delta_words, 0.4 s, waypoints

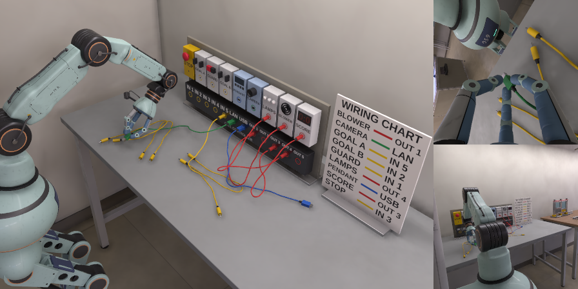R -343 975 1423, -55 65 -53, 47 76 44, 17, tips 0 -14 147, 14 10 148, -14 10 148. Base. Camera 1044, 0 59 81, 100 1 0

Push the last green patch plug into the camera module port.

R right 28 up 17 away 4 tipaway 6 cw 14 tipright 6 close 17t500500500i490495496m511494494 B500500500
